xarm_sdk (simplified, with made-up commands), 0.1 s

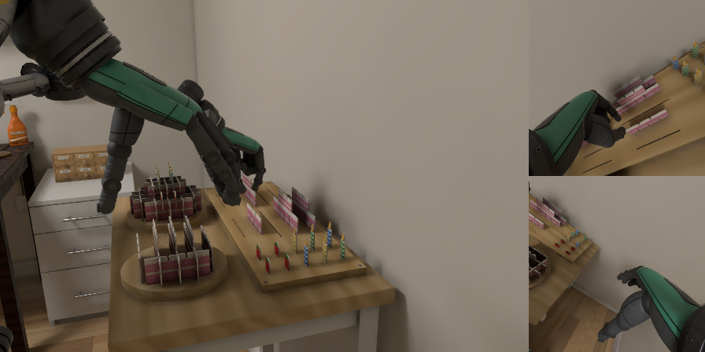R 433 -244 214, 0 0 -100, 100 0 0, 96, tips 15 -12 123, 21 106 124, 4 106 125, -13 107 122, -28 104 102. L 633 185 73, 8 0 -100, -99 -6 -8, 3, tips 15 -34 124, 16 -61 125, 6 -43 74, -10 -40 66, -22 -39 60. Base. Camera 399 -671 355, 29 92 -28, 95 -30 -1
right.set_servo_cartesian([432.5, -244.4, 214.1, -180.0, 0.0, 90.0])
right.set_gripper_position(850)
right.move_thumb(14.9, -11.9, 123.1)
right.move_index(21.1, 105.6, 124.2)
right.move_middle(3.9, 106.2, 125.3)
right.move_ring(-12.6, 106.7, 121.6)
right.move_little(-28.2, 104.3, 102.2)
left.set_servo_cartesian([632.9, 185.3, 72.9, -175.2, -0.4, -86.8])
left.set_gripper_position(30)
left.move_thumb(15.0, -33.6, 124.2)
left.move_index(15.8, -60.7, 125.1)
left.move_middle(6.2, -43.3, 74.3)
left.move_ring(-9.8, -40.3, 65.8)
left.move_little(-21.6, -39.2, 59.6)
base.move(0.0, 0.0, 0.0)

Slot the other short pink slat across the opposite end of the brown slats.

right.set_servo_cartesian([432.4, -244.3, 213.9, -180.0, 0.0, 90.0])
left.set_servo_cartesian([634.5, 186.2, 41.4, -174.9, -0.3, -85.9])
left.set_gripper_position(33)
left.move_thumb(15.1, -34.0, 124.2)
left.move_middle(6.1, -43.6, 73.7)
left.move_ring(-9.8, -40.5, 65.8)
left.move_little(-21.2, -39.3, 59.1)
base.move(0.0, -0.2, 0.0)
